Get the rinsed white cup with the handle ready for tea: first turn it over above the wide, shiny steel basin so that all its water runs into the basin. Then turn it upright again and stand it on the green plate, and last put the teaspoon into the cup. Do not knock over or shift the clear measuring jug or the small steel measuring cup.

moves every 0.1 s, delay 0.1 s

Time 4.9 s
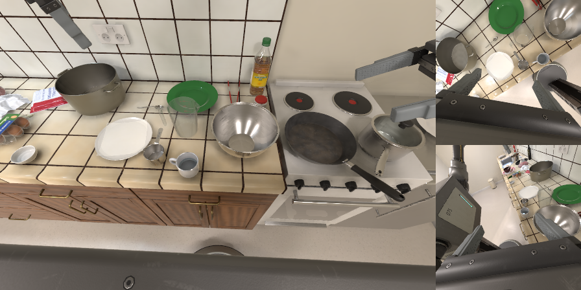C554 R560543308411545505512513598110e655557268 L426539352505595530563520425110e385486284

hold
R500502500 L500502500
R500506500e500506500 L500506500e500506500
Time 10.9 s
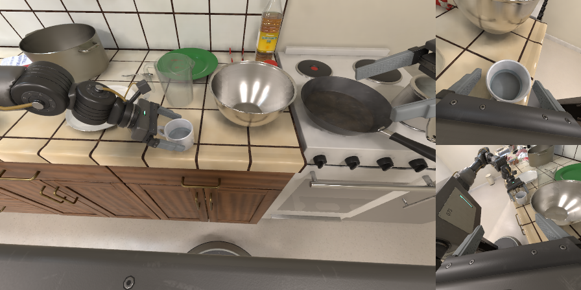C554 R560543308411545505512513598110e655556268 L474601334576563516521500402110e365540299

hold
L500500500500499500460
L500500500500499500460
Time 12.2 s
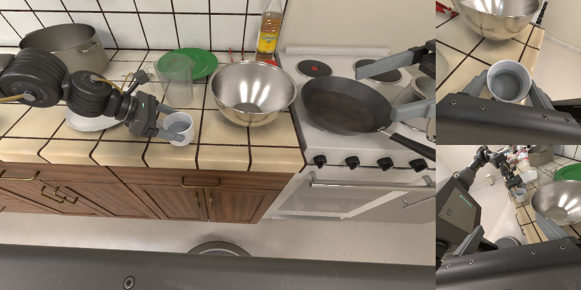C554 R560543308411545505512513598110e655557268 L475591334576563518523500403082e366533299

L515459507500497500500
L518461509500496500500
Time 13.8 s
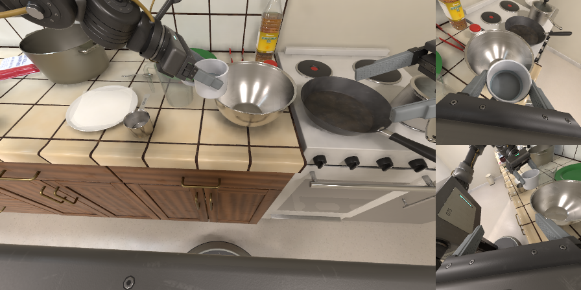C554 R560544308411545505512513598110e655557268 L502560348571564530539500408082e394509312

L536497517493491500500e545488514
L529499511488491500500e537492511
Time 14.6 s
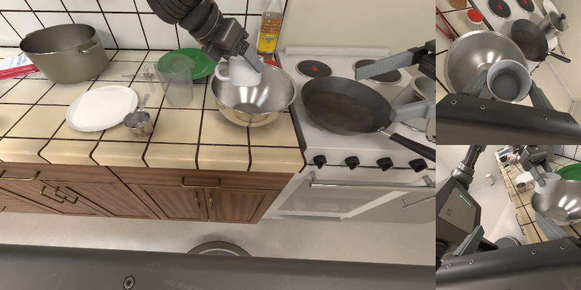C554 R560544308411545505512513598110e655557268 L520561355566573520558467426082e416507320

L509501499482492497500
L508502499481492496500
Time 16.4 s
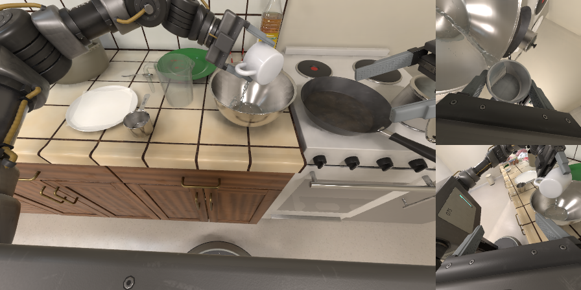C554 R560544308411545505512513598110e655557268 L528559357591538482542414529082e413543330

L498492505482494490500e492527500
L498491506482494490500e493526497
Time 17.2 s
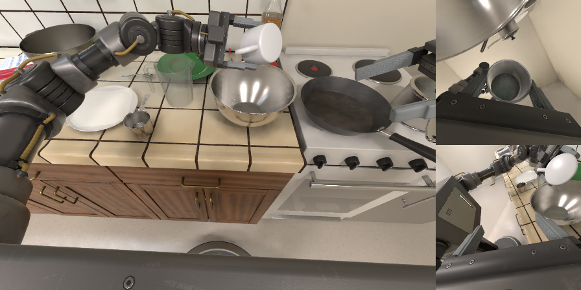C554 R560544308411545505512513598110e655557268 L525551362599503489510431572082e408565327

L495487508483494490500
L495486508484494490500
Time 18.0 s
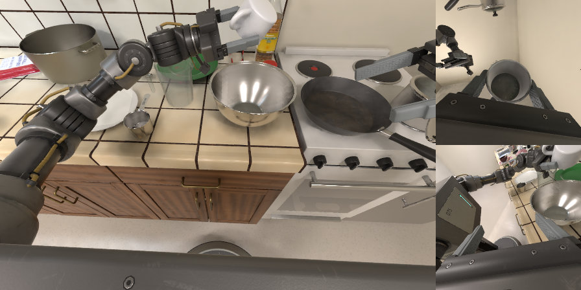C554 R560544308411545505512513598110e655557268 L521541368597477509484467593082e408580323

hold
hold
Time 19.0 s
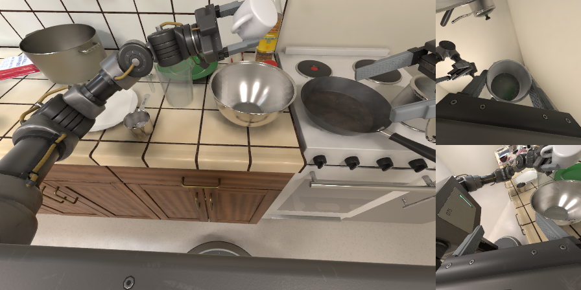C554 R560544308411545505512513598110e655557268 L521541368597477508478432570082e406576324

L499499500555487504500
L499500499555487504500
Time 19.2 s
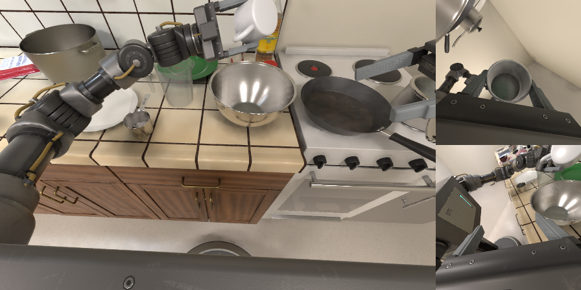C554 R560544308411545505512513598110e655557268 L521541368597477509476410537082e404573324

L500500500555487504500
L500499500555487504500
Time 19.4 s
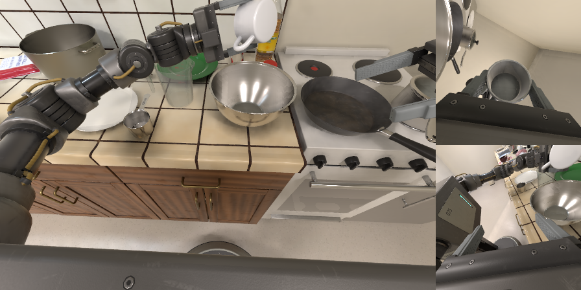C554 R560544308411545505512513598110e655557268 L521541368597477509477403499082e403570324

L499500502551488505500
L493505511536491509500
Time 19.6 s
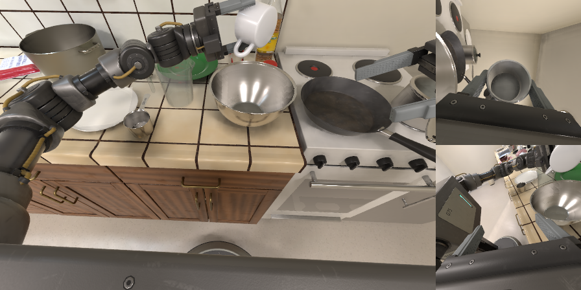C554 R560544308411545505512513598110e655557268 L521541368597477509483410461082e402568325

L486510521520493513500
L480513529511493516500
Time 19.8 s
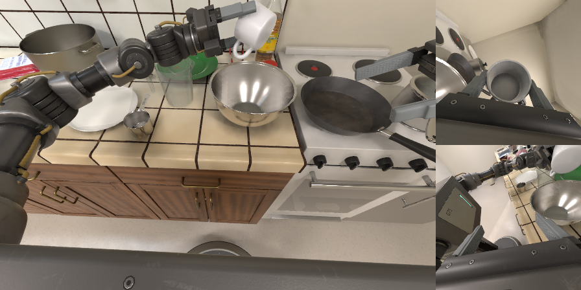C554 R560544308411545505512513598110e655557268 L520542371598483510492420441082e400563325

L478514530509493517500
L478513530508493517500e492467500
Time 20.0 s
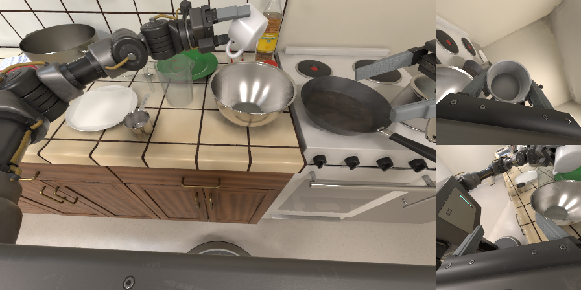C554 R560544308411545505512513598110e655557268 L516545377599493514504424436082e398557324

L479513530508493517500e495469499
L479514530508494517500e497469499
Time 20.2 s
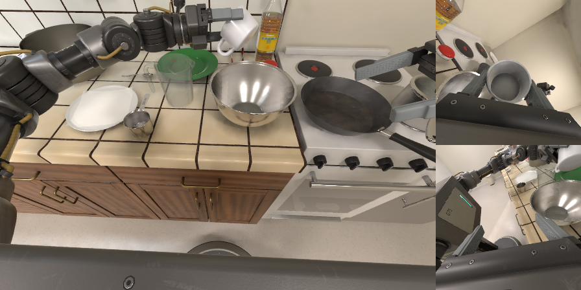C554 R560544308411545505512513598110e655557268 L511548383598504518516428432082e397551324

L478515530508494517500e499473499
L478514530508494517500
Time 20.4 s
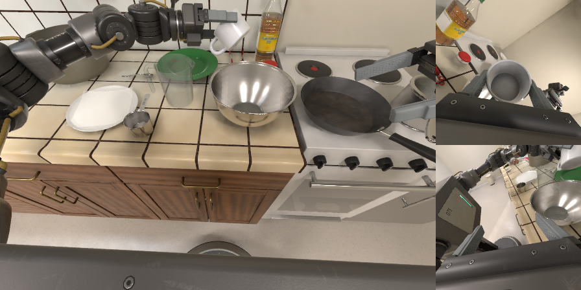C554 R560543308411545505512513598110e655556268 L507551389596514523527435429082e397545324

L478513529508494517500
L477514529508494517500
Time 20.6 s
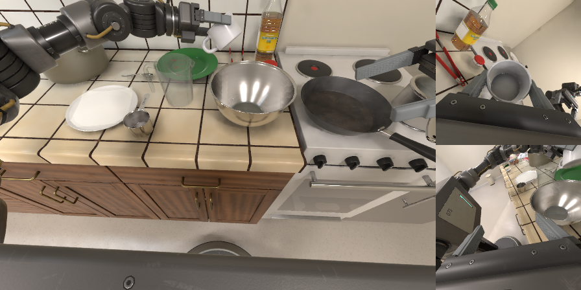C554 R560544308411545505512513598110e655557268 L502554395593524528537443427082e398540324

L476514529508494517500
L476515530508494518500
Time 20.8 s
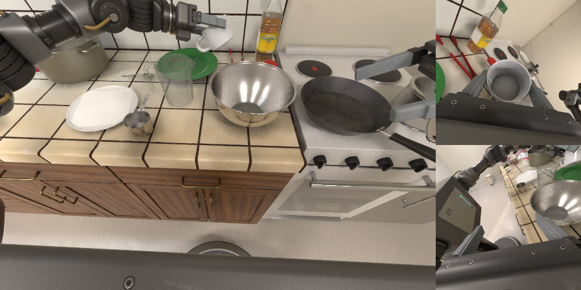C554 R560544308411545505512513598110e655557268 L498557401588533533546452425082e399536324

L475515530508494518500
L475516529508494517500
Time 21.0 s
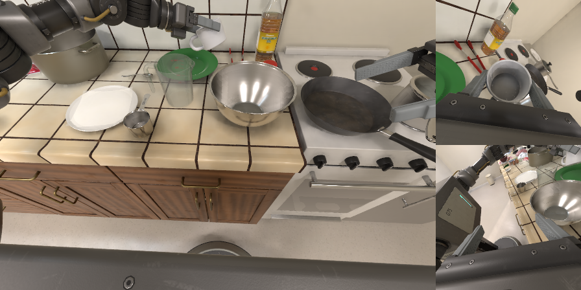C554 R560544308411545505512513598110e655557268 L493560407582542538554462425082e402532325

L474517529507494517500
L473519530506494518500
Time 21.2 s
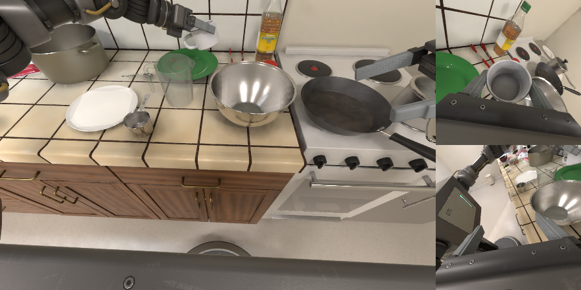C554 R560544308411545505512513598110e655557268 L487564412575549544561473426082e405530325

L471520532506493518500
L469525534505492516500
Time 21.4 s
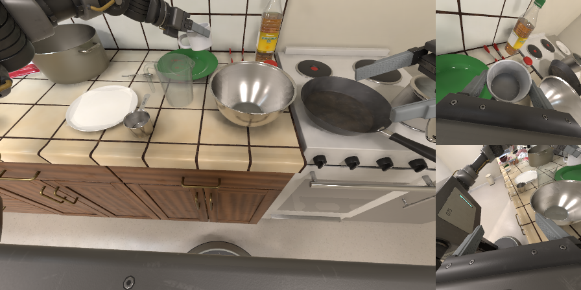C554 R560544308411545505512513598110e655557268 L482567419567556549567484427082e410528326

L467530535504491513500
L469534533502491508500
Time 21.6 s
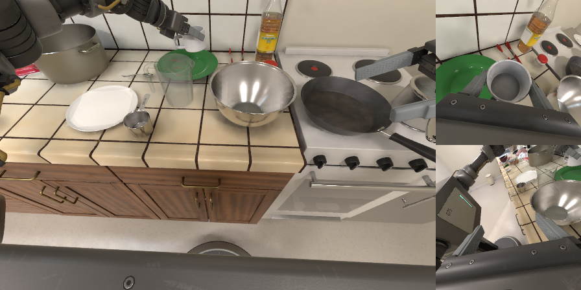C554 R560544308411545505512513598110e655557268 L475573426558561554572494431082e414529328

L474536528501491504500
L481534520501493502500
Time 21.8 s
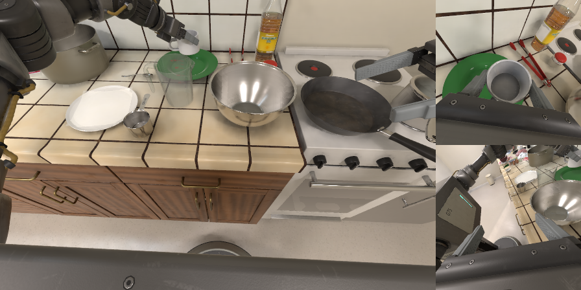C554 R560544308411545505512513598110e655557268 L469580432551564558576498435082e418534329

L488529513501496501500
L494518506500498500500
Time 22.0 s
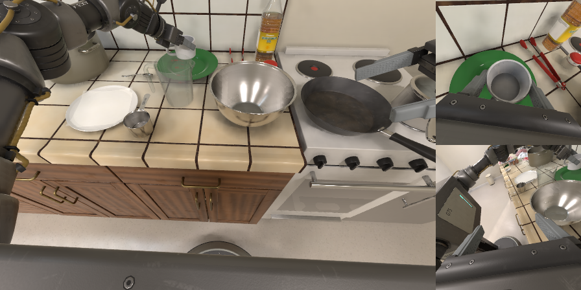C554 R560544308411545505512513598110e655557268 L466586435548564560579500438082e420538330

L498507502
hold
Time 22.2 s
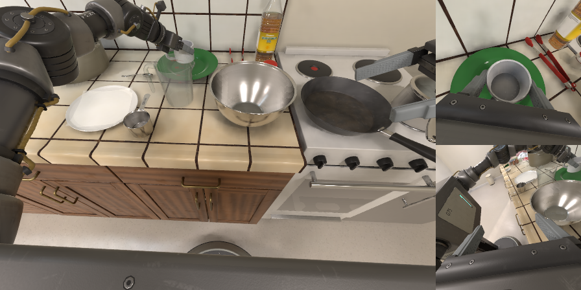C554 R560544308411545505512513598110e655557268 L465590437547564561579499439082e421540331

hold
L501508500501500500500
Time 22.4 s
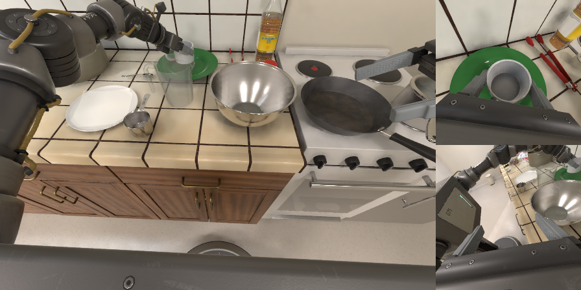C554 R560544308411545505512513598110e655557268 L465590437547564561579499439082e421540331

L501516502502501500500
L501521502
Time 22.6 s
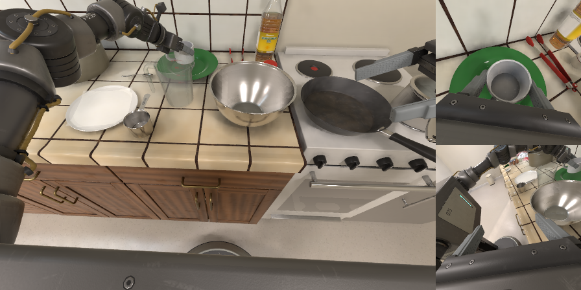C554 R560544308411545505512513598110e655557268 L465592437547564561579500439082e421542331

L500517502
L500513500501500500500
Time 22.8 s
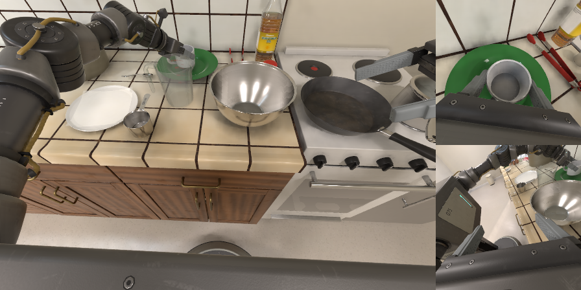C554 R560544308411545505512513598110e655557268 L465596437548563561579500438082e421545331

L500509499
L500505499
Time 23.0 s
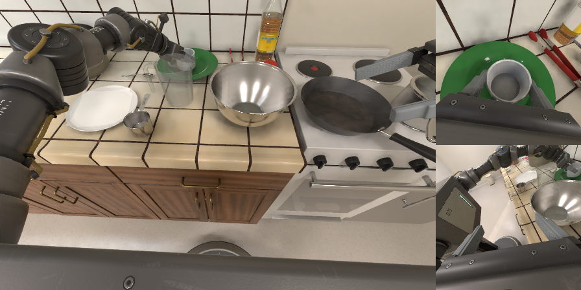C554 R560544308411545505512513598110e655557268 L465598438548563562579501438082e421546331

hold
hold
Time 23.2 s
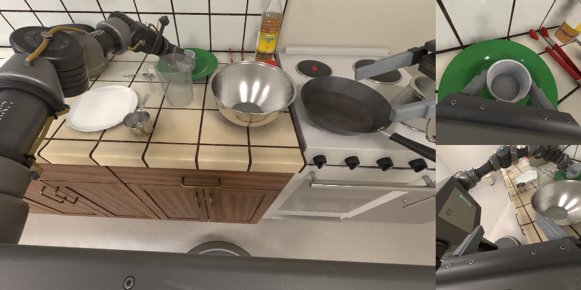C554 R560544308411545505512513598110e655557268 L465599438548563562579501438082e421546332

hold
hold
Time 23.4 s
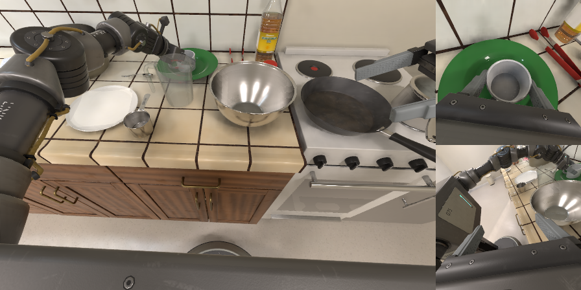C554 R560544308411545505512513598110e655557268 L465599438548563562579501438082e421546332

L500500500500500500529
L500499500
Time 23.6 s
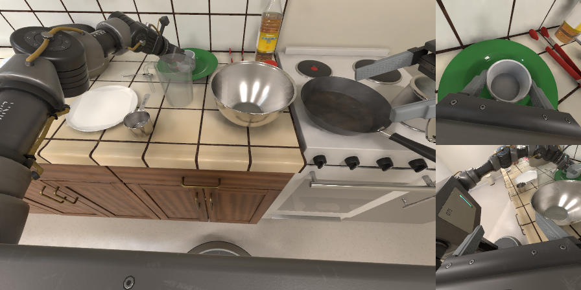C554 R560544308411545505512513598110e655557268 L465599438548563562579501438082e421546332

L500498500
L499496499
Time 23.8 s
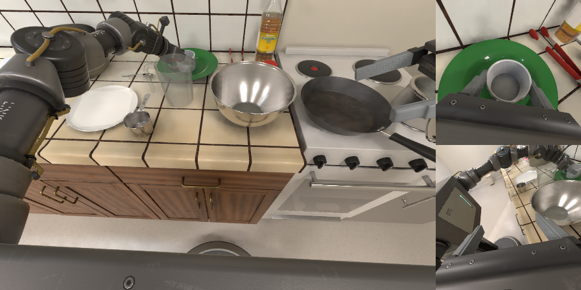C554 R560544308411545505512513598110e655557268 L465599438548563562579501438090e421546332

L496487495499501500500
L492477491498501501500
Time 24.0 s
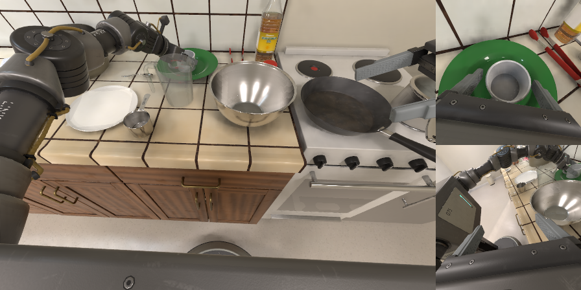C554 R560544308411545505512513598110e655557268 L465598437548563562579501438110e420545331

L483467488498503502500
L474466485498504503500
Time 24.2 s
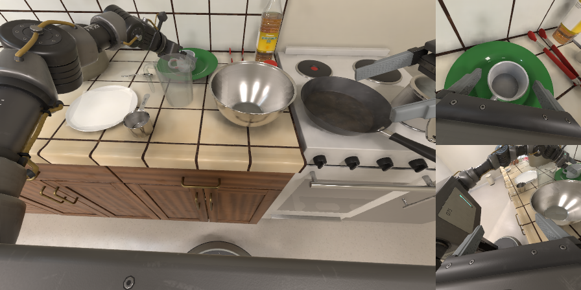C554 R560544308411545505512513598110e655557268 L464593435548564560578501438110e416540330

L463468484499505503500
L455474483499506503500
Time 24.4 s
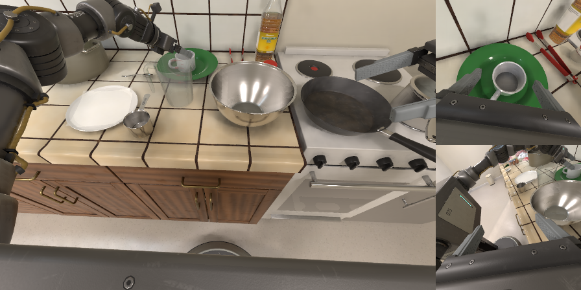C554 R560544308411544505512513598110e655557268 L458586432548566558576502435110e410534328

L450481483500507503500
L448487483501508503500
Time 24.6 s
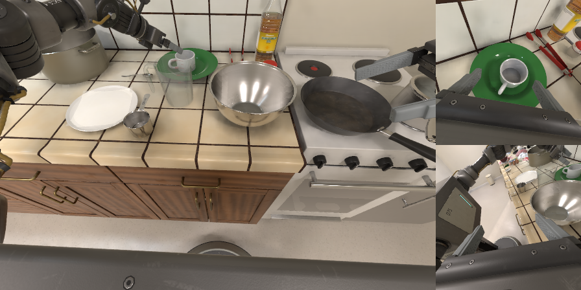C554 R560544308411544505512513598110e655557268 L448581429549567556573503432110e403530325

L449494483502508503500
L447498483502508503500
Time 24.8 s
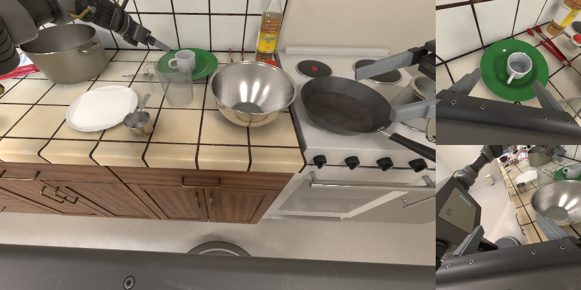C554 R560544308411545505512513598110e655557268 L438579425551567554569505428110e396529321

L448505484502508502500
L449511486503508502500
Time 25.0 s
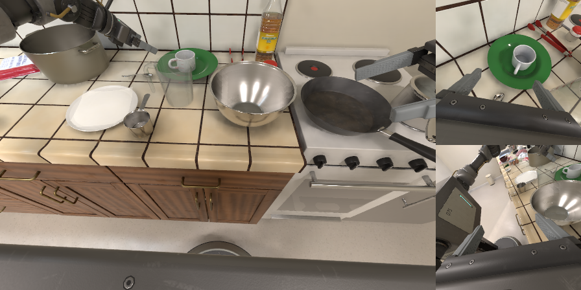C554 R560544308411544505512513598110e655557268 L428579422552567552565508425110e390529318

L454522490503508502500
L461529493502507501500
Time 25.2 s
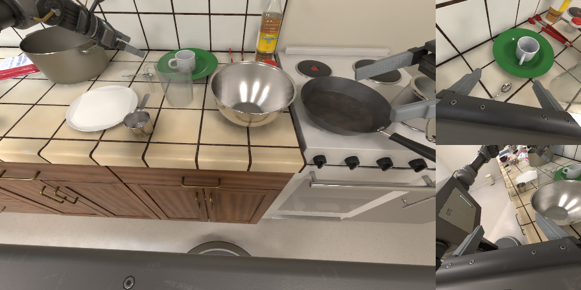C554 R560544308411545505512513598110e655557268 L418582419554567551561511421110e386532316

L473534497501506501500
L485532500501505500500
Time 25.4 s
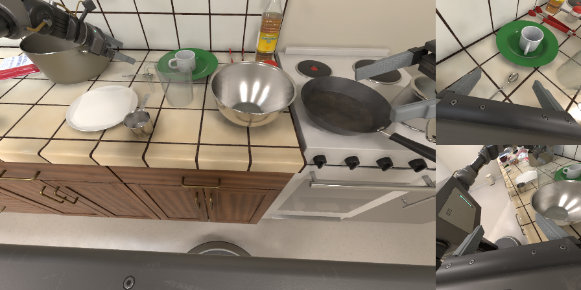C554 R560543308411545505512513598110e655557268 L411588418556567549557512419110e385536317

L494521501
hold
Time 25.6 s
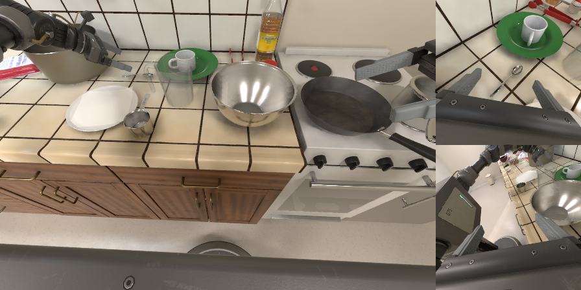C554 R560544308411545505512513598110e655557268 L408594418558566548554512417110e386541318

hold
hold
